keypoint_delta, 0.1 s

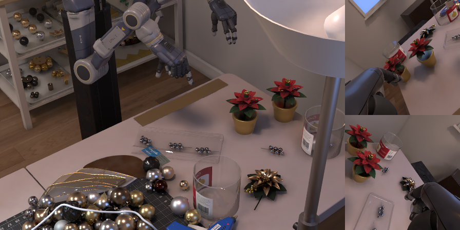R -21 970 1491, 0 100 0, 92 0 -40, 70, tips 15 -12 123, 15 104 124, 6 43 75, -10 40 66, -21 39 59. L 161 1022 1845, 9 98 -16, -50 18 85, 96, tips 15 12 123, 24 -105 124, 6 -106 125, -10 -40 66, -22 -39 59. Base. Camera 1234, -2 60 80, 100 3 0

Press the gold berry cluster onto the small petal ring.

R496501498496498505503500500t500499500i500501499m500500500r500500500l500500499 L500498501499501500499501500t500499500i499500500m500500500r500500500l500500500
